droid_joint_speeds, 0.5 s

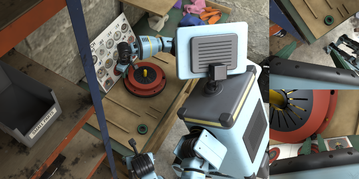R joints 133 0 -97 47 -78 91 41, 642 -17 71, 0 0 -100, -10 100 0, 21. L joints 150 115 -79 138 119 -93 -15, 289 398 154, 33 -35 -88, -72 -70 0, 110. Torso joints 301. Base. Camera 89 724 1237, 31 -48 -82, -84 -55 0

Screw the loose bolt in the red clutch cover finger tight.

[-0.03, 0.00, 0.07, 0.01, -0.06, 0.03, -1.33, 0.81, 0.00, 0.00, 0.00, 0.00, 0.00, 0.00, 0.00, 0.00, 0.000, 0.000, 0.000, 0.000]
